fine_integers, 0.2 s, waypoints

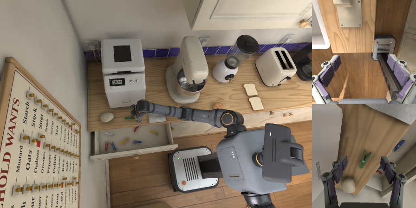R 577 -395 952, 19 -15 -97, -32 92 -20, 80. L 402 337 1118, 0 0 -100, 0 -100 0, 106. Camera 618 -13 2055, -16 -37 -91, -98 15 12
57750,-39480,95211,-5154,29246,-2679,7984,40207,33735,111791,31412,0,-33,10600

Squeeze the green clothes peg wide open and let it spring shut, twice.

57353,-39423,95211,-3048,29361,-1375,7983,40209,33724,111788,31419,0,-14,10600
